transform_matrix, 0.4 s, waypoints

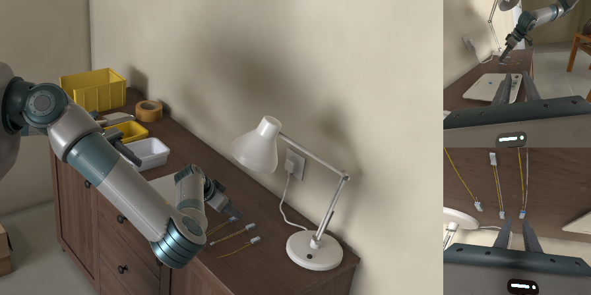R 383 -684 43, 50 -50 -71, 71 71 0, 30. L 467 -334 111, -49 -84 -22, -87 50 0, 30. Camera -1079 -758 1114, 86 8 -50, 14 -99 8
right matrix: -0.500 0.709 0.497 0.383 0.501 0.705 -0.502 -0.684 -0.706 -0.002 -0.708 0.043; gripper: 0.030
left matrix: -0.108 -0.866 -0.489 0.467 -0.191 0.501 -0.844 -0.334 0.976 0.002 -0.220 0.111; gripper: 0.030

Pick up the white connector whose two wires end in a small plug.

right matrix: -0.499 0.710 0.497 0.358 0.502 0.704 -0.502 -0.728 -0.707 -0.001 -0.707 0.043
left matrix: -0.110 -0.866 -0.487 0.467 -0.191 0.500 -0.845 -0.334 0.975 0.000 -0.220 0.111
